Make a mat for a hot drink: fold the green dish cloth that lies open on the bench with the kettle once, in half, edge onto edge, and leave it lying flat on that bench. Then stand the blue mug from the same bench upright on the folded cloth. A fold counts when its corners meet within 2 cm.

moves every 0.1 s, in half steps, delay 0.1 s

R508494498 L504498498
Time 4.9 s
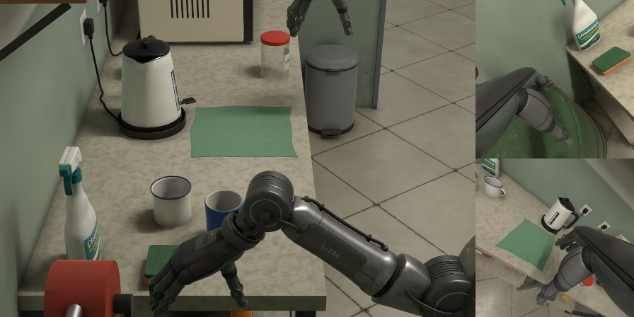C532 R544693713500600500400500502114t518487647i525624648m505625649r485625645l467623622e641598739 L476728505500600500600500498114t518513647i525376648m505376649r485375645l467377622e577710487

R506498499t500502501i500499500m500499500r500499500l500499500
R503506496t500507502i500496501m500498500r500495500l500496502
R497518490t500503501i500497501m500497500r500497500l500498501 L501498497
R493532486t500504501i500498501m500499500r500496500l500498501
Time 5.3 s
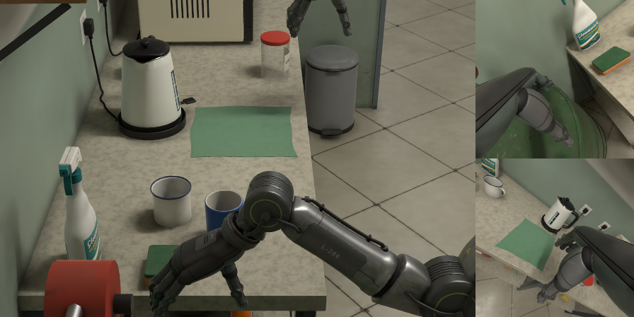C532 R544694713500600500400500502113t518491648i525621649m505623649r485622645l467620623e643601740 L477728505500600500600500498114t518513647i525376648m505376649r485375645l467377622e577711487

R487542480t500510502i500494501m500498500r500496500l500497502
R483552475501498497500t500500499i500498500m500498500r500497500l500501500
R478558471t500501499i500497499m500494500r500496500l500499500
R474564468t500499499i500499499m500491500r500495500l501497501
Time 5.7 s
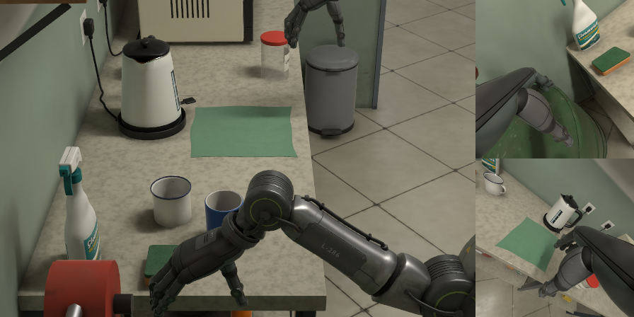C532 R542701711501600500400501502105t518497649i525617650m505621649r485618645l466619624e647629742 L476727506500600500600500498114t518513647i525376648m505376649r485375645l467377622e577710487

R474566468t500504500i500496500m500494500r500494500l500495502
R473568469501500497500t500504500i500495500m500495500r500495500l500496502
R473568469t500505500i500494500m500494500r500494500l499496502
R473570469t500506500i500492500m500491500r500495500l500495502
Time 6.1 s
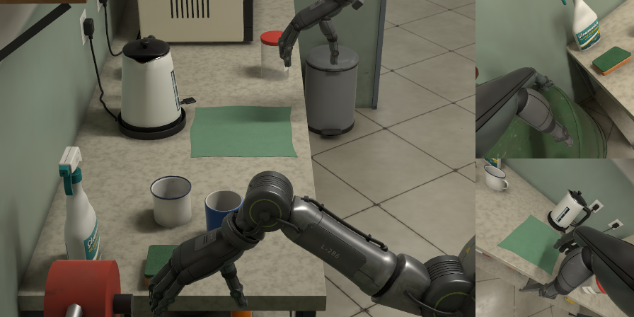C532 R537711706502600500400502501095t518499648i525612649m505613649r485612645l468610628e643657737 L476728505500600500600500498114t518513647i525376648m505376649r485375645l467377622e577710487

R473570469t500509500i500491500m500490500r500494500
R474570468501500497500t500510500i500490500m500490500r500495500l500496501
R473568469t500510500i500496500m500495500r500494500l500495500
R475568470501498497500t500510500i500496500m500495500r500493500l500492500
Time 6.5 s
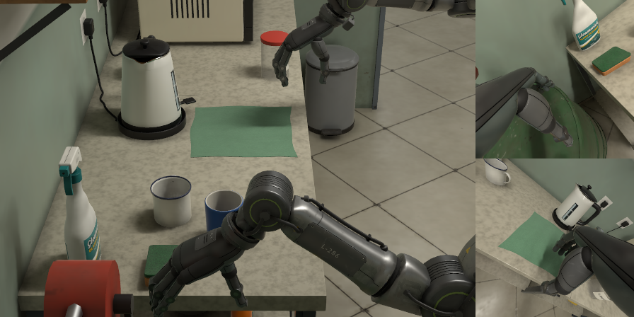C532 R533723702504600500400504501074t518509648i525601649m505601649r485605645l468604630e639678728 L476728505500600500600500498114t518513647i525376648m505376649r485375645l467377622e577710487

R474568471t500508500i500494500m500495500l500496500
R476566472t500508500i500491500m500495500r500493500l500496500
R476564472t500502500i500495500m500495500l500497500
R481552476502500499500t500503500i500495500m500495500r500495500
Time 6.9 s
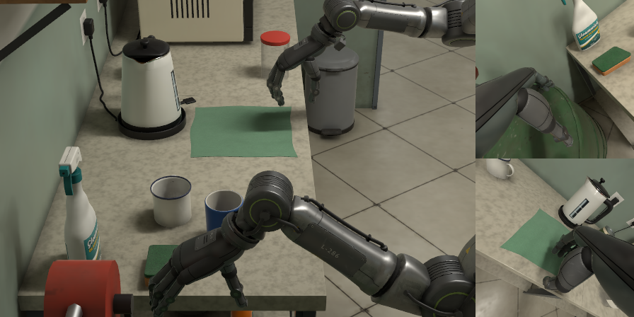C532 R528734697505600500400505500057t518519648i525594649m505595649r485597645l468598630e634692718 L476728505500600500600500498114t518513647i525376648m505376649r485375645l467377622e577710487

R486540482t500503500i500496500m500495500r500495500l500497500
R492524488i500497500m500499500r500495500l500496500
R496510493500500500500t501514497i500492498m500496499
Rt500501500i500499500m500498500l500500499
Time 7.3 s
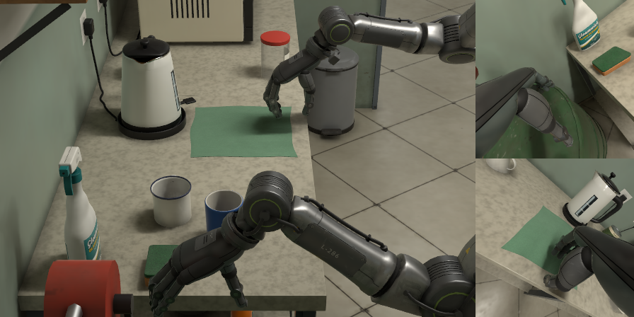C532 R526740695505600500400505500050t518522648i525590649m505591649r485591645l468593630e632700711 L476728505500600500600500498114t518513647i525376648m505376649r485375645l467377622e577710487

Rl500499500
hold
Rt500497500
hold
hold
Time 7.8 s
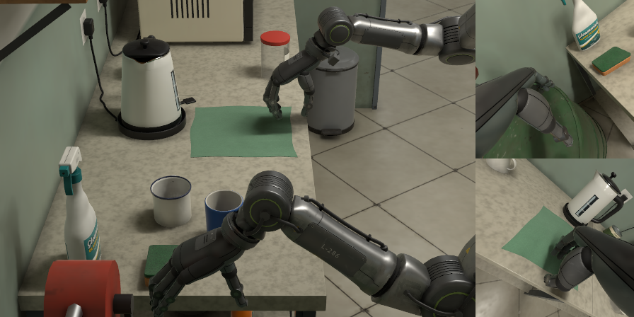C532 R526741695505600500400505500048t518523648i525589649m505588649r485590645l468591630e632700710 L476728505500600500600500498114t518513647i525376648m505376649r485375645l467377622e577710487

R504496498
R504494498
hold
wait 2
R502512499
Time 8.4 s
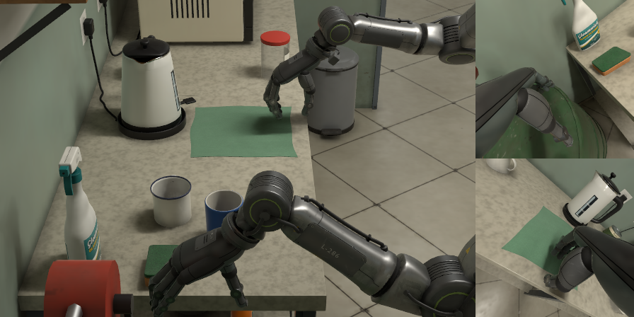C532 R526740695505600500400505500048t518523648i525589649m505588649r485590645l468591630e632700711 L476728505500600500600500498114t518513647i525376648m505376649r485375645l467377622e577710487

R501528502
R502542504
R500544504
R501538502
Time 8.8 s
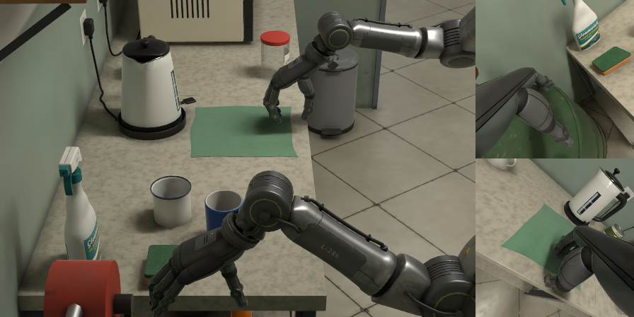C532 R526745695506600500400506500048t518523648i525589649m505588649r485590645l468591630e632702709 L476728505500600500600500498114t518513647i525376648m505376649r485375645l467377622e577710487

R502532499
R504524498
R502520499
hold
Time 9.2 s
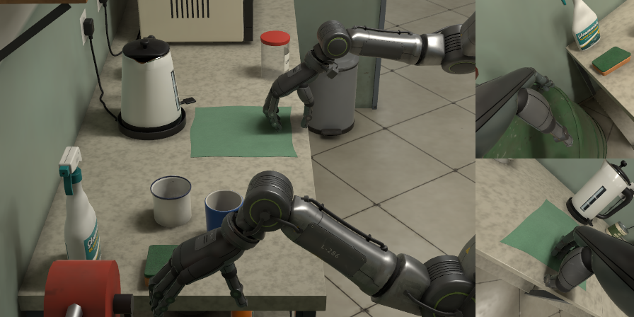C532 R525750696505600500400505500048t518523648i525589649m505588649r485590645l468591630e633704706 L476728505500600500600500498114t518513647i525376648m505376649r485375645l467377622e577710487

hold
hold
hold
R508502498
R515502499m500501500
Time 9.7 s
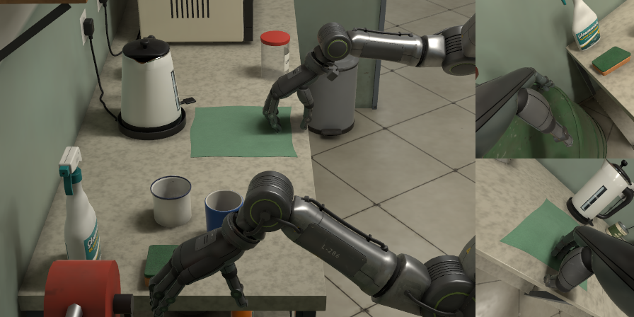C532 R525751696505600500400505500048t518523648i525588649m505588649r485590645l468591630e633705706 L476728505500600500600500498114t518513647i525376648m505376649r485375645l467377622e577710487

R529500499
R542500498i501500500
R553502497
R557502497
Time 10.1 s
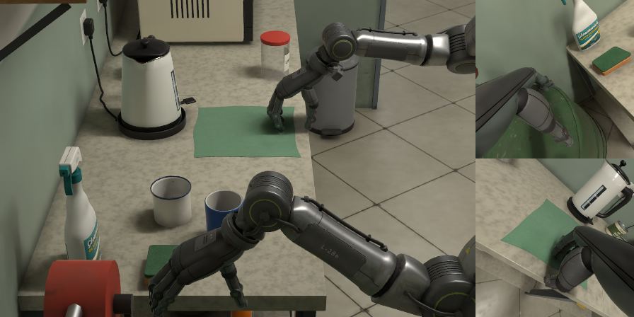C532 R529751695505600500400505500049t518523648i525590649m505589649r485590645l468591630e636704707 L476728505500600500600500498114t518513647i525376648m505376649r485375645l467377622e577710487

R558502499
R555500498i500498500
R546500498
R535500498
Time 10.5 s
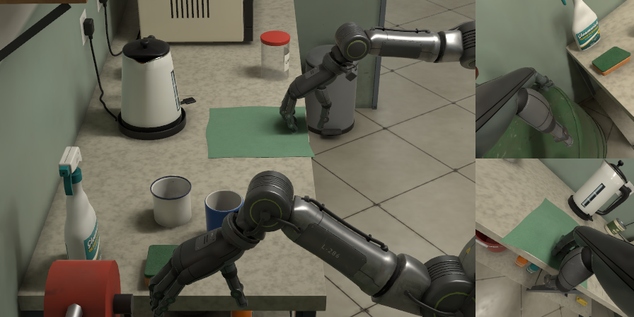C532 R537751695504600500400504500049t518523648i526590649m505589649r485590645l468591630e644703709 L476728505500600500600500498114t518513647i525376648m505376649r485375645l467377622e577710487

R522500500
Ri499498500
hold
hold
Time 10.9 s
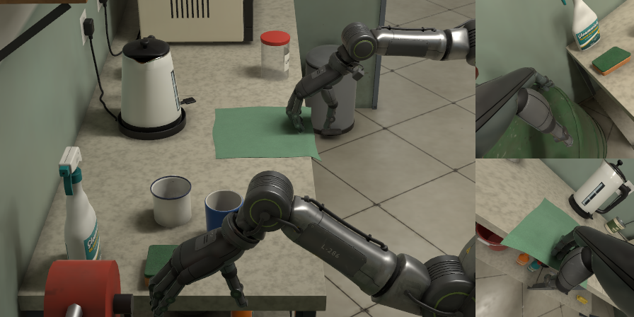C532 R540751695505600500400505500048t518523648i525589649m505589649r485590645l468591630e648701710 L476728505500600500600500498114t518513647i525376648m505376649r485375645l467377622e577710487

hold
R505494497500500500500
R503488494500502504500
R505484484500504513500
R506484472501508524500i500501500
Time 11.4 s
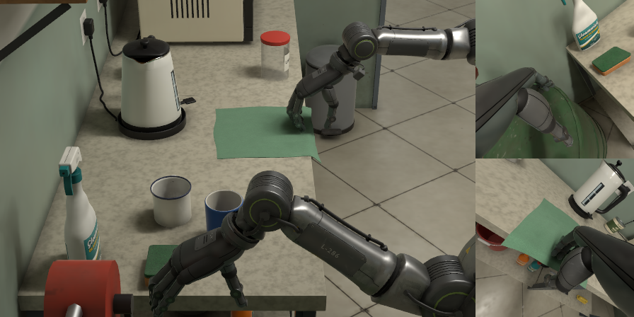C532 R540750695504600500400504501048t518523648i525587649m505589649r485590645l468591630e648701710 L476728505500600500600500498114t518513647i525376648m505376649r485375645l467377622e577710487

R508490460502510535500
R508496451504512543500
R508502446504514547500
R509506444505514549500
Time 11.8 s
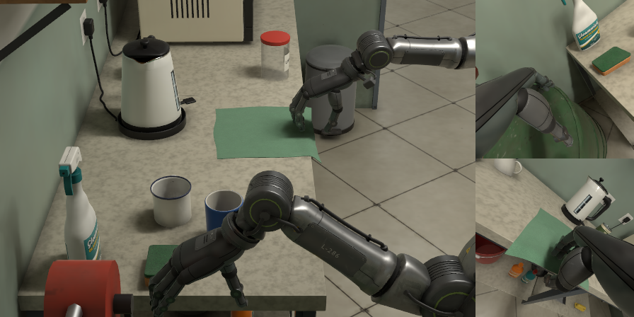C532 R540749690486599501401486506048t518523648i525588649m505589649r485590645l468591630e656705706 L476727505500600500600500498114t518513647i525376648m505376649r485375645l467377622e577710487

R511510443505514549500
R512514440506516551500
R515520438508516550500
R517524437510516549500
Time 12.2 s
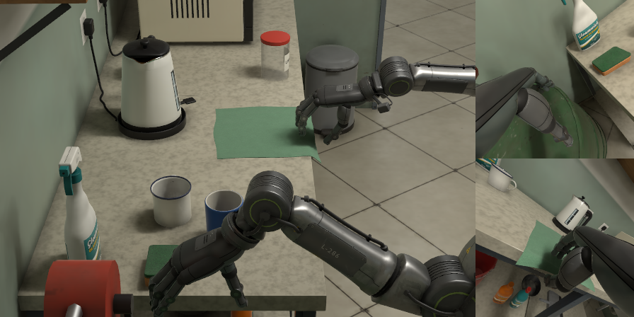C532 R540750681461592506409460513048t518523648i525588649m505589649r485590645l468591630e669715688 L476728505500600500600500498114t518513647i525376648m505376649r485375645l467377622e577710487

R517524442509514543500
R514522450508512537500
R510518454508510532500
R503518462505508527500
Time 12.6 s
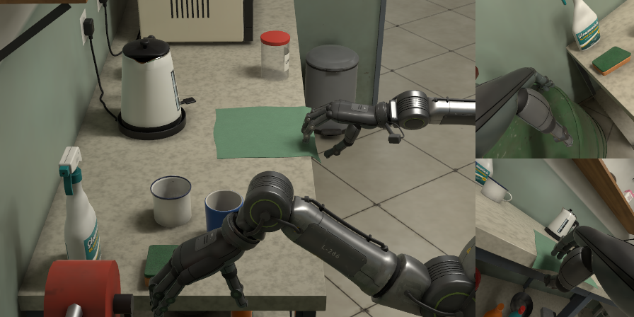C532 R542753673442580514422440518048t518523648i525588649m505589649r485590645l468591630e678722664 L476728505500600500600500498114t518513647i525376648m505376649r485375645l467377622e577710487

R491516466505506522500
R478512475503502514500
R468508485
R465504493
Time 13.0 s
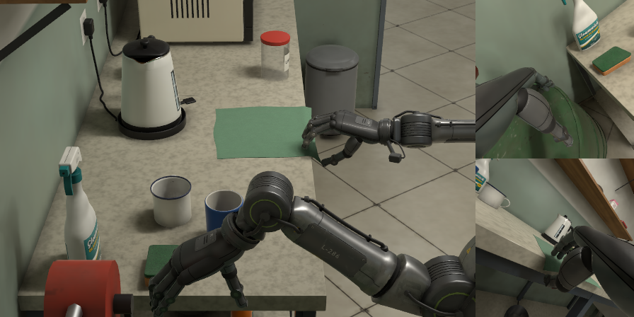C532 R540755669433573518430431518048t518523648i525588649m505589649r485590645l468591630e679725651 L476728505500600500600500498114t518513647i525376648m505376649r485375645l467377622e577710487

R470500498
R480500501
hold
hold
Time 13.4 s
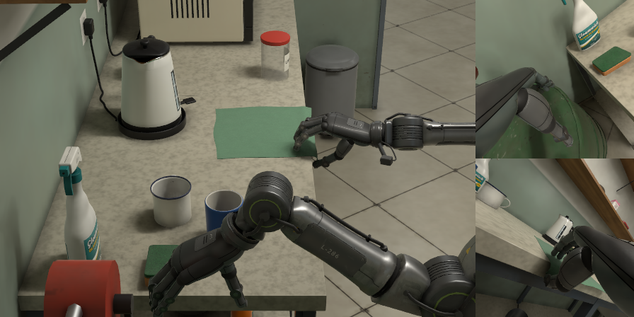C532 R535756668433572518430431518048t518523648i525588649m505589649r485590645l468591630e674726651 L476728505500600500600500498114t518513647i525376648m505376649r485375645l467377622e577710487

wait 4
R503500501
hold
hold
hold
R502502499t500499500i500501500m500501500r500501500l500501500
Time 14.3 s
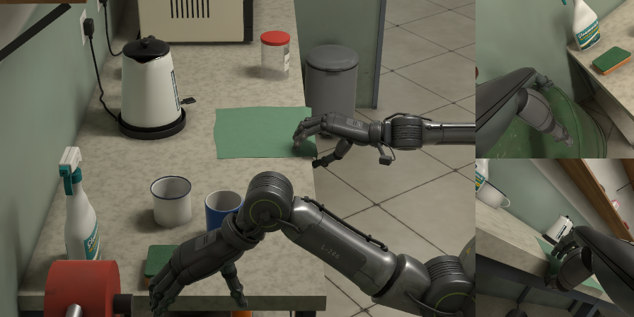C532 R535756668433572518430431518048t518523648i525588649m505589649r485590645l468591630e674726651 L476728505500600500600500498114t518513647i525376648m505376649r485375645l467377622e577710487

R500506500t500498500i500502500l500502500
R498508501t500497500i500503500m500503500r500503500l500504500
R496506500
Rt500498500
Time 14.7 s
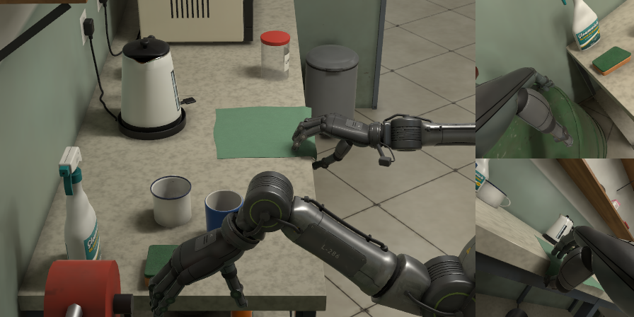C532 R534757668433572518430431518053t518521648i525591649m505591649r485591645l467594630e673727651 L476728505500600500600500498114t518513647i525376648m505376649r485375645l467377622e577710487

hold
hold
hold
hold
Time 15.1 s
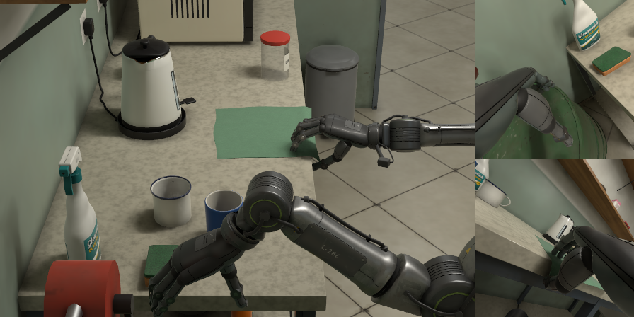C532 R534757668433572518430431518055t518519648i525591649m505592649r485593645l467595630e673727651 L476728505500600500600500498114t518513647i525376648m505376649r485375645l467377622e577710487

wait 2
R503494501t500503500i500498500m500498500r500498500l500499500
R505488502t500505500i500497500m500499500r500495500l500496500
R510484502t501516498i500492499m500496499l500494500
R514486502t500502500i500498500m500498500r500498500l500499500
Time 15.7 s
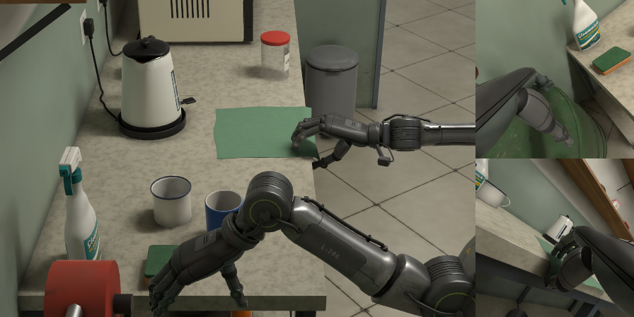C532 R534756669433572518430431518050t518523648i525589649m505591649r485589645l467593630e673727651 L476728505500600500600500498114t518513647i525376648m505376649r485375645l467377622e577710487

R516488501t500498500i500496500m500495500r500497500l500498500
R515488499i500496501r500495500l500497500
R515488499i500495500m500495500
R514488497i500495500m500495500r500495500l500496500
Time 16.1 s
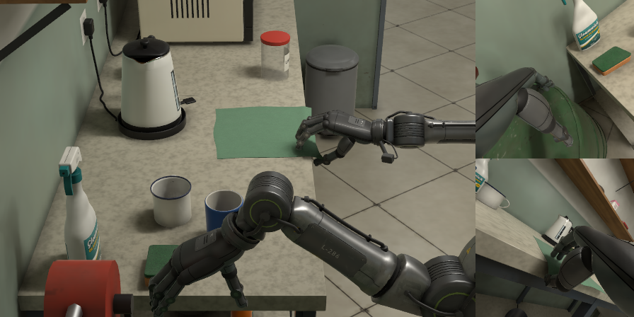C532 R536755669433572518430431518043t518524648i525583650m505586649r485585645l467589630e675726651 L476728505500600500600500498114t518513647i525376648m505376649r485375645l467377622e577710487

R512488498i500496499m500495500r500495500l500496500
R510486497i500495500m500495500r500495500l500496500
R508486498i500496500m500495500r500495500l500495500
R506488499i500496500m500495500r500495500l500495500
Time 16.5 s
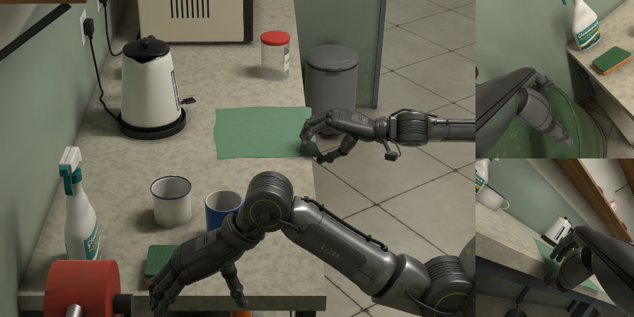C532 R538753668433572518430431518038t518523648i525578649m505580649r485579645l467584630e677725651 L476728505500600500600500498114t518513647i525376648m505376649r485375645l467377622e577710487

R505488497i500496500m500495500r500495500l500495500
R504488498i500495500m500495500r500495500l500494500
R504490498i500495500m500495500r500496500l500494500
R505490497i500495500m500495500r500496500l500494500
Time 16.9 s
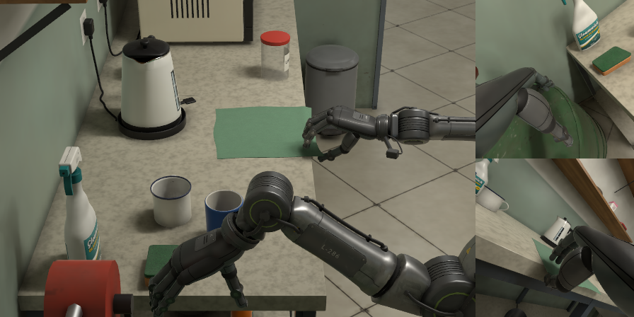C532 R538751668433572518430431518032t518523648i525573649m505574649r485573645l467577630e678725651 L476728505500600500600500498114t518513647i525376648m505376649r485375645l467377622e577710487

R506492499i500495500m500495500r500496500l500494500
R508494498t500507500i500498500m500499500r500495500l500494500
R506494499t501519497i500493497m500497498r500495500l500494500
R506496499t500505500i500497500m500498500r500498500l500497500
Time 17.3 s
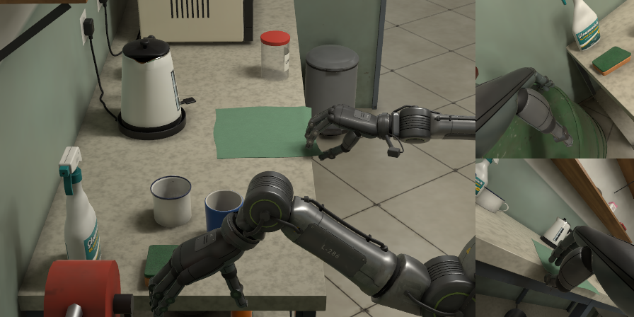C532 R539750668433572518430431518024t518526648i525568649m505569649r485567645l467570630e678725651 L476728505500600500600500498114t518513647i525376648m505376649r485375645l467377622e577710487

Rt500502501i500497501m500496501r500496500l501496500
R504496498t499500501m500497501r500495500l501494500
R499490498t500505501i500495500m500495500r500495500l500494500
R493480499499500498500t500507500i500494499m500495500r500495500l500495499
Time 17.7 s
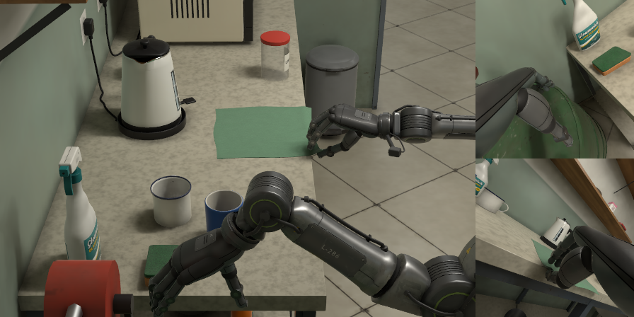C532 R539750668433572518430431518013t518533648i525564650m505565649r485562645l467564631e679725651 L476728505500600500600500498114t518513647i525376648m505376649r485375645l467377622e577710487

R482462500499498494500t500507500i500494499m500495500r500496500
R470444500496496488500t500507500m500495500
R457432500495492482500t500506500m500496500
R444428497494490476500t500506500
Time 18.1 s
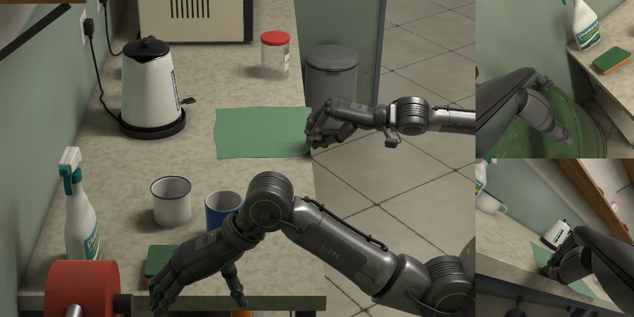C532 R536744668435575516428433518000t518541648i525558649m505559649r485558645l467560630e676725653 L476728505500600500600500498114t518513647i525376648m505376649r485375645l467377622e577710487

R428428497493486470500t500507500
R414434495492484463500t500508499
R405446495492482459500
R401460495494482458500t502517494i499491497m500495497
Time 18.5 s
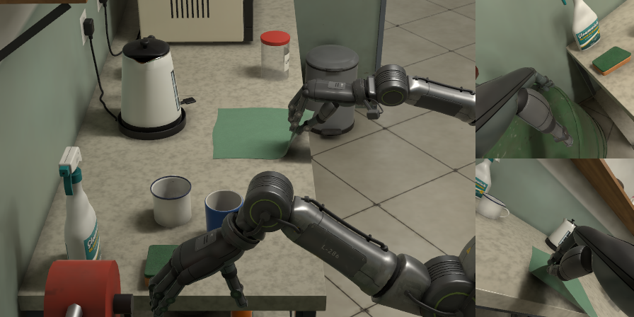C532 R525735667448585509417447515000t518544649i525560650m505558650r485557645l467560630e661726666 L476728505500600500600500498114t518513647i525376648m505376649r485375645l467377622e577710487

R399476496496482457500t503530487i498484493m501491495
R396490495498484456500t505539481i498479490m501489493
R399506496498484456500t505538482m501489494
R405518495497484459500
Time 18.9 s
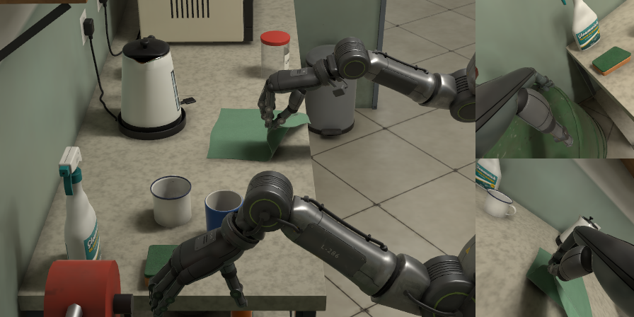C532 R510732666468595503406468508000t517546648i523560649m505558649r485557645l467560630e633722679 L476728505500600500600500498114t518513647i525376648m505376649r485375645l467377622e577710487

R423522495499486467500
R442520496499490476500
R467512497
R486506498499498494500
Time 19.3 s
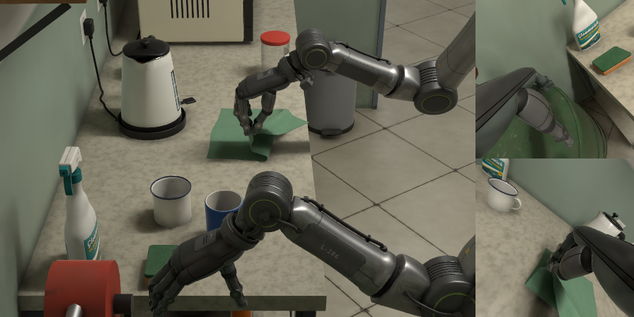C532 R498736666486599500401486501000t518549648i525561650m504555648r485557645l467560630e612717680 L476728505500600500600500498114t518513647i525376648m505376649r485375645l467377622e577711487

Rt504534483
hold
hold
hold
R490506498501504497500
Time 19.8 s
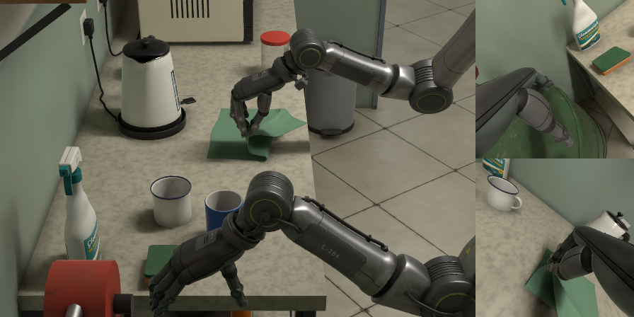C532 R497737666488599500401488501000t518549648i525561650m504555648r485557645l467560630e609716680 L476728505500600500600500498114t518513647i525376648m505376649r485375645l467377622e577711487

R477514499500508496500
R460522496500512491500
R451530496500516487500
R449532497500516487500
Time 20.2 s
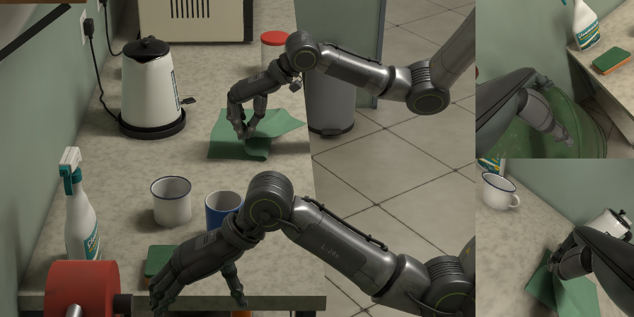C532 R494739666490599500401490504000t518549648i525561650m504555648r485557645l467560630e605716677 L476728505500600500600500498114t518513647i525376648m505376649r485375645l467377622e577711487

R453534497501512488500
R461532498500508491500
R470528498
R477524499500502496500
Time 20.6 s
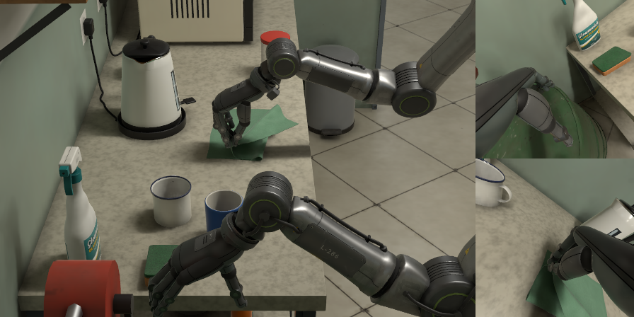C532 R487745665497600500401497511000t518549648i525561650m504555648r485557645l467560630e596714672 L476728505500600500600500498114t518513647i525376648m505376649r485375645l467377622e577711487

R484520499
R491514500
R495506498
R499500498500500500500
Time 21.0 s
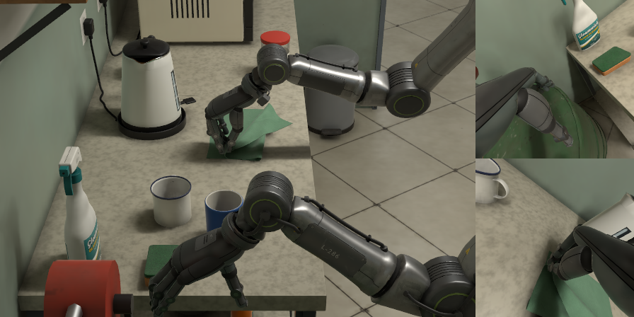C532 R483749665500600500401500512000t518549648i525561650m504555648r485557645l467560630e593713670 L476728505500600500600500498114t518513647i525376648m505376649r485375645l467377622e577711487

hold
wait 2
R496498500
R488498502
R483498502
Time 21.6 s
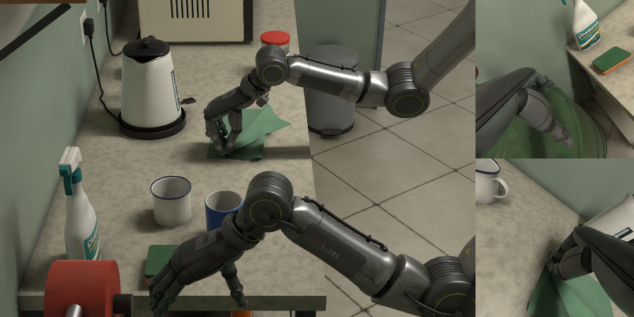C532 R483749665500600500401500512000t518549648i525561650m504555648r485557645l467560630e592713670 L476728505500600500600500498114t518513647i525376648m505376649r485375645l467377622e577711487

R481498503
hold
R493496499
hold
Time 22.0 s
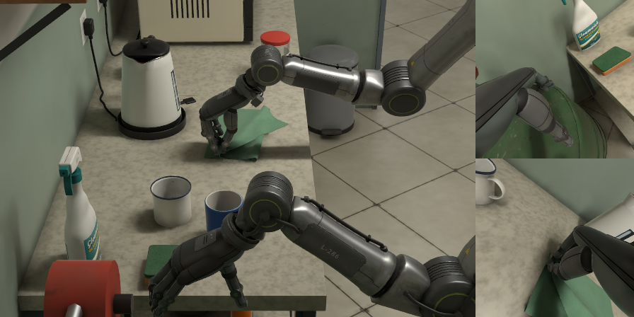C532 R480749666500600500401500512000t518549648i525561650m504555648r485557645l467560630e590712670 L476728505500600500600500498114t518513647i525376648m505376649r485375645l467377622e577711487

hold
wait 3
R498496501
R492496502
R488496502
